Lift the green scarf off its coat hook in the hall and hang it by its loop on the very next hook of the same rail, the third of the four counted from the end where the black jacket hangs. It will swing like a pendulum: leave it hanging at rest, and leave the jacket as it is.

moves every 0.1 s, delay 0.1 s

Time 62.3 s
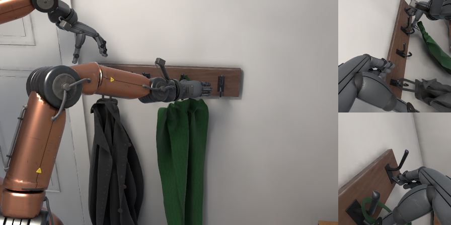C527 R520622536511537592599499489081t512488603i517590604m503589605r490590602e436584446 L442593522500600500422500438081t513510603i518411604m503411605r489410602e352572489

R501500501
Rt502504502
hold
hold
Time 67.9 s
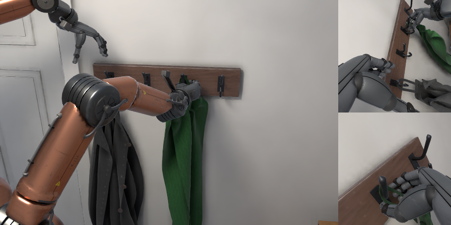C527 R513623540473516595596500528023t513523603i518563606m503556604r490558603e459586434 L442593522500600500422500438081t513510603i518411604m503411605r489410602e352572489

hold
hold
hold
Rt500508499i500488497m500499500r499498499
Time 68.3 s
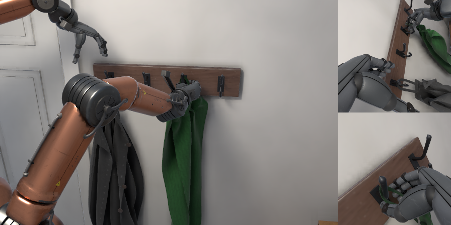C527 R513623540473516595596500528022t513524603i517562606m504556604r490556603e459586434 L442593522500600500422500438081t513510603i518411604m503411605r489410602e352572489

R498499501
R498498501
R499497501
R500496500t501509498i500487497m500499500r500499500
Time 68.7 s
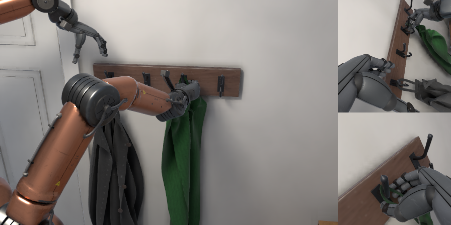C527 R512622541472516595596500528021t513524603i517562606m504555604r489555602e459586434 L442593522500600500422500438081t513510603i518411604m503411605r489410602e352572489

R500495499
R499495499
R499495500
R499495500t501506499i500489497r500498500
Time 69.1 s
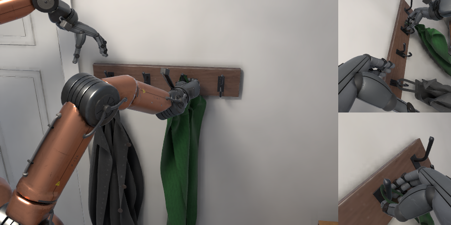C527 R512621541473516595596500528019t513526603i517561606m504554604r489555602e458586434 L442593522500600500422500438081t513510603i518411604m503411605r489410602e352572489

R498496500t501504500i500490498
R498497500t501502500i500491498m500501500
R499497500
R499497499t500502500i501493498
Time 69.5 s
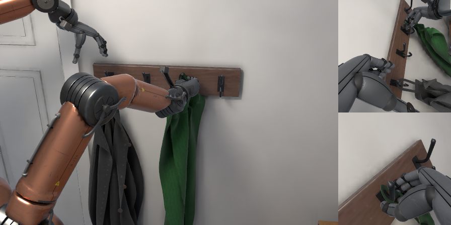C527 R512619541473516595596500528021t513524603i517560606m504555604r490554602e458586433 L442593522500600500422500438081t513510603i518411604m503411605r489410602e352572489

R499498499t500501501m500501501
Rt500502500r499500500
Rr500501500
Rt501503499i500495499
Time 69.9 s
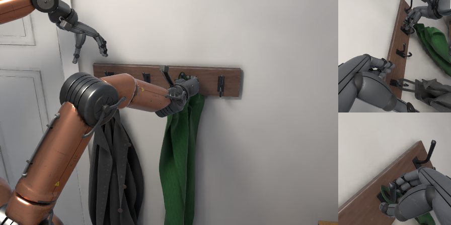C527 R512619541473516595596500528022t512523604i518559605m504556605r489554602e458585433 L442593522500600500422500438081t513510603i518411604m503411605r489410602e352572489

Rt501501500i500496500m500501500
Ri500497500r500498500
Rt500501500
Ri500497499m500499500r500497500
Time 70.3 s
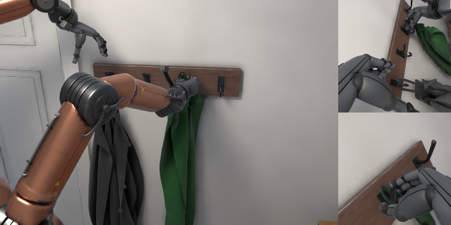C527 R512619541473516595596500528023t513522604i518559606m503557605r490554602e458585433 L442593522500600500422500438081t513510603i518411604m503411605r489410602e352572489

R500500499m500499500r500499500
Rt500501500
R500499499
Ri500497500
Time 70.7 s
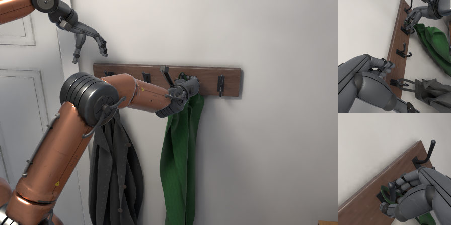C527 R512619541473516595596500528023t512522604i518558605m504556605r490553602e458585433 L442593522500600500422500438081t513510603i518411604m503411605r489410602e352572489

hold
Rt501501500
Ri500498500m500501500
R499499499500501500500
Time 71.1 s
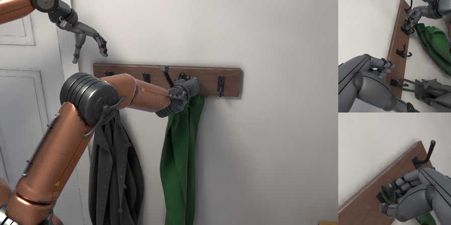C527 R512619541473516595596500528023t512521604i517558606m504556605r490553602e458585433 L442593522500600500422500438081t513510603i518411604m503411605r489410602e352572489

R499498499500502500500t501500500
R499498499500503501500r500499500
R500498500500504500500
R500498500500505500500
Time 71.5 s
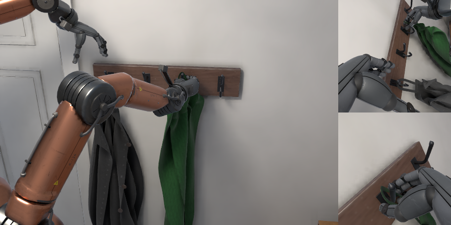C527 R512618540477516596597500524023t512521604i517558606m503557605r490552602e456584434 L442593522500600500422500438081t513510603i518411604m503411605r489410602e352572489

R499498500500505500500i500499499
R499498500500506500500
R499497500500506500500
R499496500500506500500
